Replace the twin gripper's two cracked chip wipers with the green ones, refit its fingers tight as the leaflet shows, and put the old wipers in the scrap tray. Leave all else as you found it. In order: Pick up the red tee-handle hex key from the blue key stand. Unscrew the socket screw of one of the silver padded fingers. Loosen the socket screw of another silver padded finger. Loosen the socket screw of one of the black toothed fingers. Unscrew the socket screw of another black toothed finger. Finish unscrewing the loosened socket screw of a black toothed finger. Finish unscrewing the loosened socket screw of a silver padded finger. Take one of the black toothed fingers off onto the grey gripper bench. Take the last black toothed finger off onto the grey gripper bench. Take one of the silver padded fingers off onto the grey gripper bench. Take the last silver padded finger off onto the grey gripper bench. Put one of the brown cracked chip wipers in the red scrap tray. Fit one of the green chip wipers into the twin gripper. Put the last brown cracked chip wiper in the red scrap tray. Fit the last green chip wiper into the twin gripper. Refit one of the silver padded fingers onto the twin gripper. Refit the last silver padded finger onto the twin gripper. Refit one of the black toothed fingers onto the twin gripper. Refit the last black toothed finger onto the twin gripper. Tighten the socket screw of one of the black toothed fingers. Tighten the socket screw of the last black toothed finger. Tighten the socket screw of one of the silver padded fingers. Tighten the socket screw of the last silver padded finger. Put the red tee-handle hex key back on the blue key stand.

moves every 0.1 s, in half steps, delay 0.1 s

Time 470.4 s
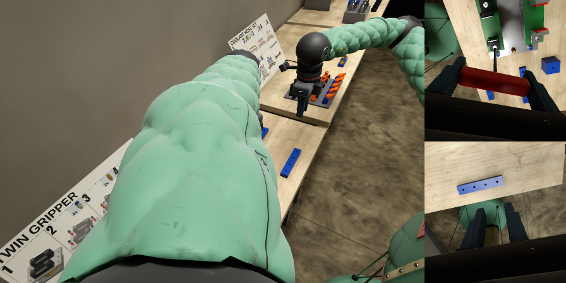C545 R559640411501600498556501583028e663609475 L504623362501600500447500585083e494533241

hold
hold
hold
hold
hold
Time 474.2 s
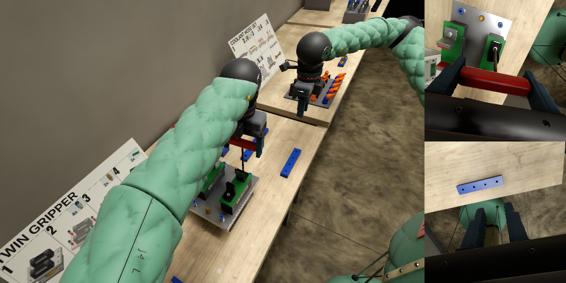C545 R559640411501600498556501583028e663609475 L505628363500600501583501444083e464571243

L499498497499608502500
L500498496501608503500e481546517
L502500496501608503500
L502500496499610502500e483544518
L501500498499610502500
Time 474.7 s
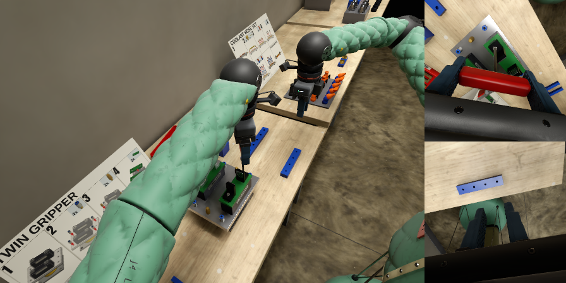C545 R559640411501600498556501583028e664608475 L505628363500600501499501400083e458583246

L501500498499608502500e484544519
L502500496500606500500
L502500496500606500500e488540516
L499498497500610500500
L499498497499602502500
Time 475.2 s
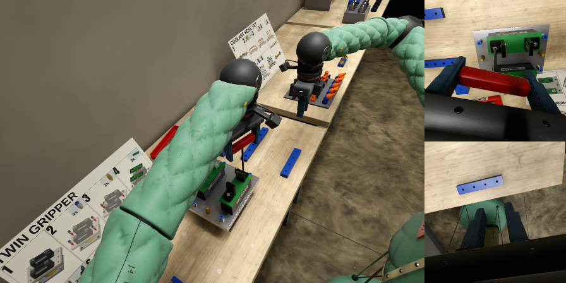C545 R559640411501600498556501583028e664609475 L505628363501600501416501445083e455593249

L499494497499558502500
L500488496499508502500e500498504
L500472496501476503500e506476501
L500458496501460503500e509468500
L502468496500430500500e512464499
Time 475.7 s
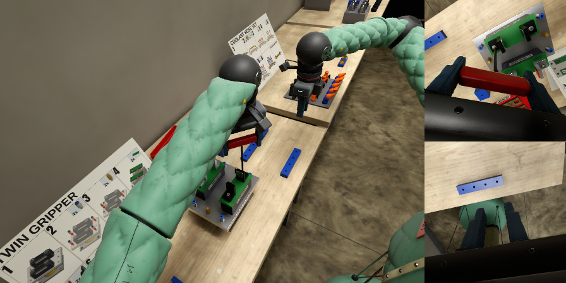C545 R559640411501600498556501583028e664608475 L505625363500600501405500468083e454595250

L503486499501402498500e511466494
L501496498501388498500e512466493
L501498498500388500500
L501496498500386500500e513462495
L503496499502386501500
